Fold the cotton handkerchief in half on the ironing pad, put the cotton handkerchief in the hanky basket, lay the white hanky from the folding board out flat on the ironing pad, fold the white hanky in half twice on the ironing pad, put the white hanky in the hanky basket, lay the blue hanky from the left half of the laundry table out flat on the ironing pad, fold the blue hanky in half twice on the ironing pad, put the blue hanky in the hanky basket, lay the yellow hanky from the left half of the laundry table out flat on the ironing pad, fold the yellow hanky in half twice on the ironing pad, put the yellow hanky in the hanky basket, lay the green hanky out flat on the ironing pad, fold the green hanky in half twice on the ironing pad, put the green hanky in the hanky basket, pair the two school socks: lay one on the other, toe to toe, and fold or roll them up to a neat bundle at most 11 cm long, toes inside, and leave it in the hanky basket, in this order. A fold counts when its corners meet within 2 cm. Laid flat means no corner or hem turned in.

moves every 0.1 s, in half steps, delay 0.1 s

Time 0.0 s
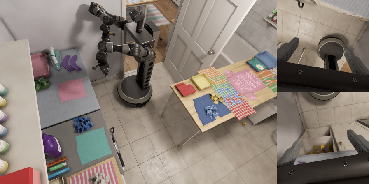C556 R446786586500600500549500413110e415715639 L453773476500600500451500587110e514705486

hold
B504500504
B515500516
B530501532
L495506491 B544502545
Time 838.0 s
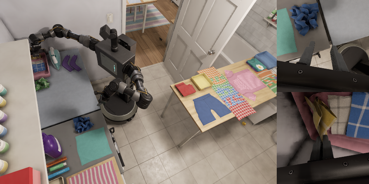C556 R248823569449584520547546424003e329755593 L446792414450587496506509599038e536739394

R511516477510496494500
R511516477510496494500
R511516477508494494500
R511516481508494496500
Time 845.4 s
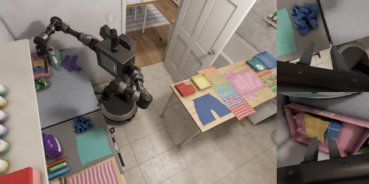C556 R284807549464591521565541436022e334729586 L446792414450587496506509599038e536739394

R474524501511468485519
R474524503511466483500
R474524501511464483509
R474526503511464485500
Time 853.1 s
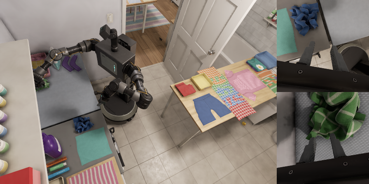C556 R287838477471594519574509567034e343756510 L446792414450587496506509599038e536739394

R490528506
R492526506500500500497
R494520504500500500496
R496514504500500500500
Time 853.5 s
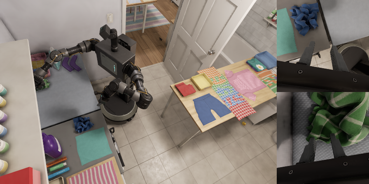C556 R286843478472594519573509567031e343759510 L446792414450587496506509599038e536739394

hold
hold
R500502500500500500495
hold
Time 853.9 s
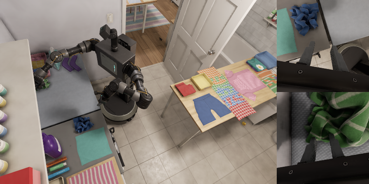C556 R285845478472594519573509567030e343761510 L446792414450587496506509599038e536739394

hold
hold
R498502500500500500495
hold
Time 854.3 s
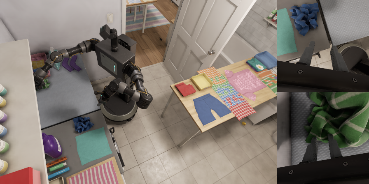C556 R285845479472594519573509567020e343761510 L446792414450587496506509599038e536739394

R500502500500500500497
hold
hold
R500502500500500500495
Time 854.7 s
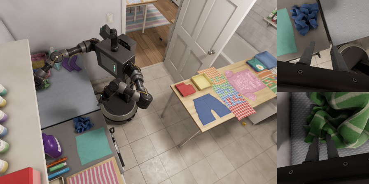C556 R285845479472594519573508567017e343761510 L446792414450587496506509599038e536739394

hold
hold
hold
R498502500500500500497
R498502500500500500504
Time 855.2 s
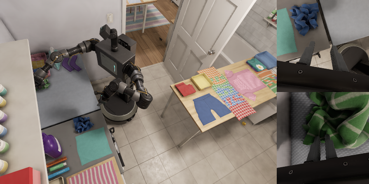C556 R285845479472594519573508567012e344761510 L446792414450587496506509599038e536739394

hold
hold
R500502500498500502497
hold
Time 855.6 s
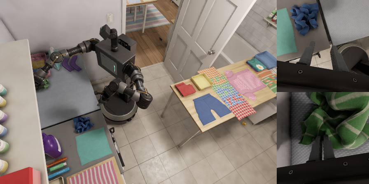C556 R285845479472594519573508567006e344761509 L446792414450587496506509599038e536739394

R500500500500500500500
hold
hold
hold
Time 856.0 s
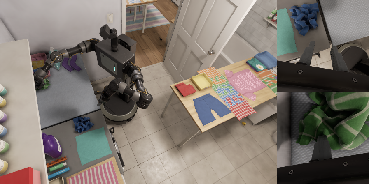C556 R285845478472594519573509567000e343761510 L446792414450587496506509599038e536739394

hold
R498496500500498498508
R498490500500494496519
R496486504500488492500
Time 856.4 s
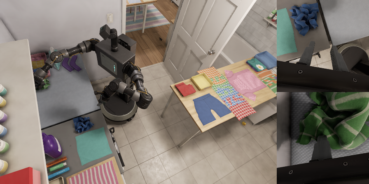C556 R285845479472594519573508568000e343761510 L446792414450587496506509599038e536739394

R494482506500484490500
R491486512501484488500
R489492515501484488515
R489504513500488490500
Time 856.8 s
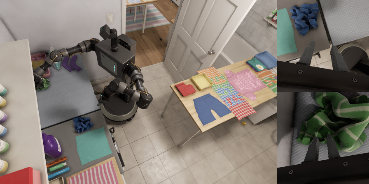C556 R284842480477596517565503576026e343759511 L446792414450587496506509599038e536739394

R492514510
R496520504502498498500e504526490
R496520504e504528490
R496514502e504522492
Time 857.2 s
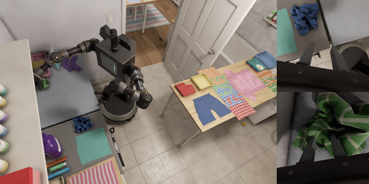C556 R282845482480597516562500578034e343762511 L446792414450587496506509599038e536739394

R498510502e502516496
Re500512496
hold
R500504500
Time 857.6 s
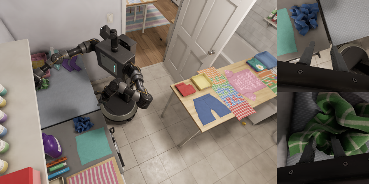C556 R282846482480597516562500578034e343766510 L446792414450587496506509599038e536739394

hold
R500504500500500500495
hold
R500504502500500500497
hold
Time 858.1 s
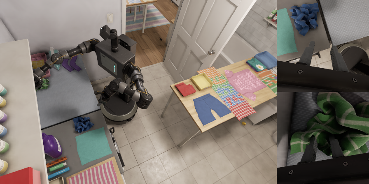C556 R282846482480597516562500578029e343766510 L446792414450587496506509599038e536739394

R500504502500500500495
hold
hold
hold
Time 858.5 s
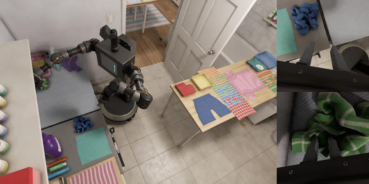C556 R282846482479597516562500578023e343765510 L446792414450587496506509599038e536739394

R500504500500500498495
hold
R500504500500500500497
hold
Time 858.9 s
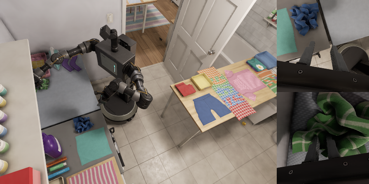C556 R282846482480597516562500578015e343765510 L446792414450587496506509599038e536739394

R500504502502500500496
hold
hold
hold
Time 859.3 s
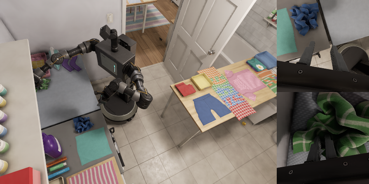C556 R282846482480597516562500578011e343766510 L446792414450587496506509599038e536739394

R502504502500500500497
R502504500500500500504
hold
R500504500500500498515
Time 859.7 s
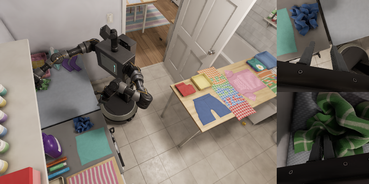C556 R282846482479596516562500578006e343765510 L446792414450587496506509599038e536739394

hold
R500504500500500500497
R500504500500500500497
R500504502500500500496
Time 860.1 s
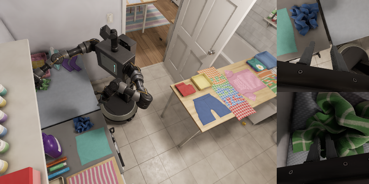C556 R282846482480597516562500578006e343766510 L446792414450587496506509599038e536739394

R500504502500500500497
R500504500500500500497
hold
R500504500500500500497
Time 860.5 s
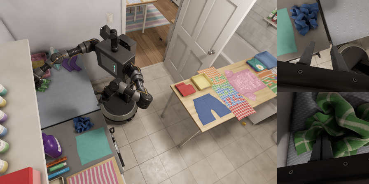C556 R282846482480597516562500578002e343765510 L446792414450587496506509599038e536739394

hold
hold
R500504500500500500504
hold
hold
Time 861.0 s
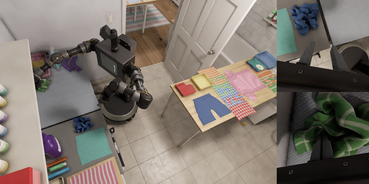C556 R282846482479597516562501578002e343765510 L446792414450587496506509599038e536739394

hold
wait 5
R506482500
R512456501
R524428499498500498500
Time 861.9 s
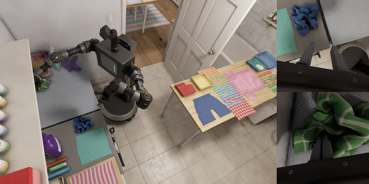C556 R282844482479597516562501578002e342764511 L446792414450587496506509599038e536739394

R540414498494500496500
R560416497484500493500
R574428496474502491500
R580432496470502491500e464434616
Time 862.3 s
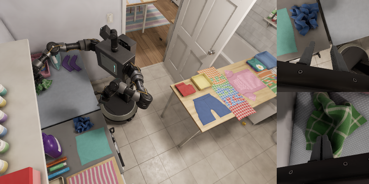C556 R292828481482598509562505578002e337748522 L446792414450587496506509599038e536739394

R584434494468502490500e475442607
R588436492469502488500e481456597
R589438490471502489500
R587436488473502489500
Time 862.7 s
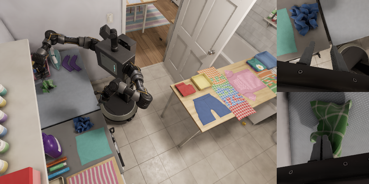C556 R309814480487598487564518575002e332736544 L446792414450587496506509599038e536739394

R587438486473502489500
R587438482474500491500
R589438480474500491500
R591438480474502491500e504484536
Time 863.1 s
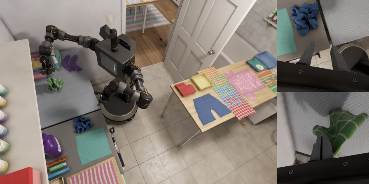C556 R326801476492595469566528570002e331733557 L446792414450587496506509599038e536739394

R587440482474502491500
R581444484478500491500
R569450485480500491500
R553462489484500493500
